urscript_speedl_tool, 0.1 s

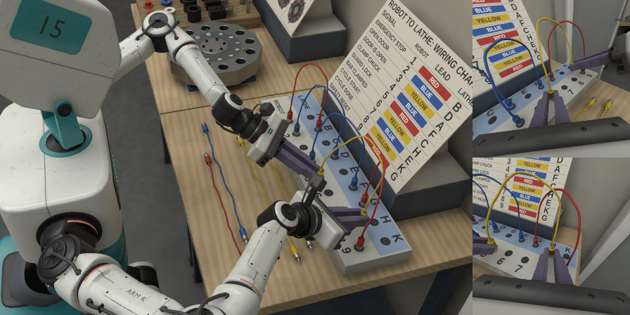R 269 877 723, 75 50 44, 51 0 -86, 13. L 189 878 855, 81 50 -31, -36 0 -93, 14. Base. Camera 973, 0 69 72, 100 0 0

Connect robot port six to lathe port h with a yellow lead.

speedl(in_tool([0.028, -0.004, 0.099, 0.00, 0.00, 0.00]), a=5) # right
rq_move(255) # right
speedl(in_tool([0.007, 0.001, 0.067, 0.00, 0.00, 0.00]), a=5) # left
rq_move(255) # left
set_base([0.000, 0.000, 0.00])
